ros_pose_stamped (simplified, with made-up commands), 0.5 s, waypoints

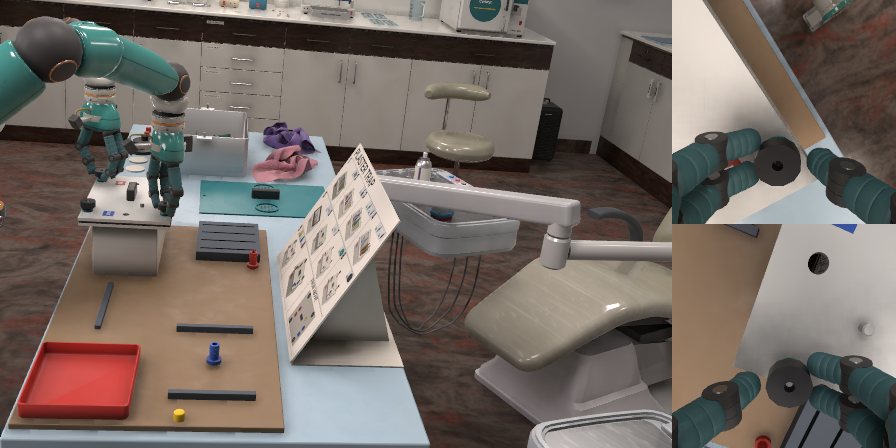R 475 47 153, 0 0 -100, -41 91 0, 29, tips 0 -23 145, 12 22 146, -12 23 147. L 328 222 153, -1 0 -100, -82 57 1, 28, tips 0 23 145, 12 -22 146, -12 -22 146. Base. Camera 571 -1431 720, 14 92 -37, 99 -11 10
right_pose: {position: {x: 0.4753, y: 0.0469, z: 0.1534}, orientation: {x: -0.210, y: 0.978, z: 0.000, w: 0.002}}
right_gripper: {position: 0.0288}
right_thumb: {thumb_x: 0.0000, thumb_y: -0.0232, thumb_z: 0.1453}
right_index: {index_x: 0.0115, index_y: 0.0223, index_z: 0.1461}
right_middle: {middle_x: -0.0115, middle_y: 0.0230, middle_z: 0.1468}
left_pose: {position: {x: 0.3283, y: 0.2216, z: 0.1530}, orientation: {x: 0.462, y: -0.887, z: -0.003, w: 0.002}}
left_gripper: {position: 0.0279}
left_thumb: {thumb_x: 0.0000, thumb_y: 0.0228, thumb_z: 0.1449}
left_index: {index_x: 0.0115, index_y: -0.0222, index_z: 0.1456}
left_middle: {middle_x: -0.0115, middle_y: -0.0223, middle_z: 0.1459}
base: {forward: 0.0000, left: 0.0000, turn_left: 0.000}

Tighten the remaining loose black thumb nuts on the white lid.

right_pose: {position: {x: 0.4753, y: 0.0482, z: 0.1533}, orientation: {x: -0.357, y: 0.934, z: 0.001, w: -0.002}}
right_gripper: {position: 0.0327}
right_thumb: {thumb_x: 0.0000, thumb_y: -0.0253, thumb_z: 0.1452}
right_index: {index_x: 0.0115, index_y: 0.0242, index_z: 0.1462}
right_middle: {middle_x: -0.0115, middle_y: 0.0251, middle_z: 0.1467}
left_pose: {position: {x: 0.3282, y: 0.2209, z: 0.1534}, orientation: {x: 0.591, y: -0.807, z: -0.003, w: 0.002}}
left_gripper: {position: 0.0332}
left_thumb: {thumb_x: 0.0000, thumb_y: 0.0249, thumb_z: 0.1449}
left_index: {index_x: 0.0115, index_y: -0.0248, index_z: 0.1465}
left_middle: {middle_x: -0.0115, middle_y: -0.0252, middle_z: 0.1471}
